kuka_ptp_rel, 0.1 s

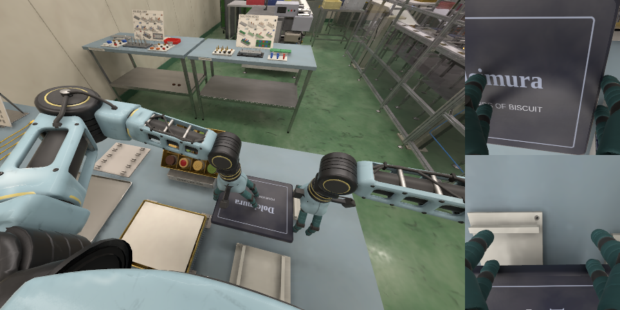R joints 94 50 -107 129 82 -78 -103, 356 -146 935, 1 -1 -100, -100 -2 -1, 100, tips 19 -58 131, 19 58 131, -19 58 131, -19 -58 131. L joints 96 39 -107 126 86 -69 -2, 350 67 944, 1 -13 -99, -2 99 -13, 112, tips 19 67 131, 19 -66 131, -19 -66 131, -19 67 131. Torso joints 732. Base. Head 15 50. Camera 127 20 1427, 62 17 -77, 26 -97 0

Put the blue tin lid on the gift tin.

R: GRIP(99.6)
L: PTP_REL {A1 -0.01, A2 0.07, A3 -0.02, A4 0.08, A5 -0.06, A6 0.01, A7 0.02}
L: GRIP(101.1)
